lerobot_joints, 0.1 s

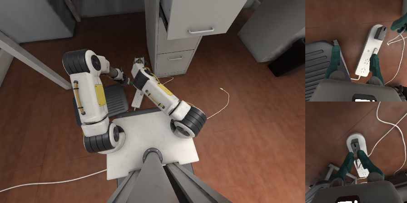R joints -41 82 -44 60 -125 -57 18, 557 -16 127, 0 0 -100, -39 -92 0, 6. L joints 1 49 8 108 -9 4 -8, 500 112 158, 32 -12 -94, -34 -94 0, 72. Torso joints 11. Camera -1 -10 889, 38 -7 -92, -18 -98 0
{"right_j1.pos": -40.7, "right_j2.pos": 81.7, "right_j3.pos": -43.9, "right_j4.pos": 59.9, "right_j5.pos": -125.3, "right_j6.pos": -56.6, "right_j7.pos": 18.4, "right_grip.pos": 8, "left_j1.pos": 0.6, "left_j2.pos": 48.7, "left_j3.pos": 8.1, "left_j4.pos": 108.4, "left_j5.pos": -8.6, "left_j6.pos": 3.9, "left_j7.pos": -7.6, "left_grip.pos": 100, "t1.pos": 11.4}

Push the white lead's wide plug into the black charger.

{"right_j1.pos": -40.4, "right_j2.pos": 82.5, "right_j3.pos": -43.7, "right_j4.pos": 59.1, "right_j5.pos": -125.2, "right_j6.pos": -56.4, "right_j7.pos": 18.6, "right_grip.pos": 0, "left_j1.pos": 0.6, "left_j2.pos": 48.7, "left_j3.pos": 8.1, "left_j4.pos": 108.4, "left_j5.pos": -8.6, "left_j6.pos": 3.9, "left_j7.pos": -7.6, "left_grip.pos": 100, "t1.pos": 11.3}
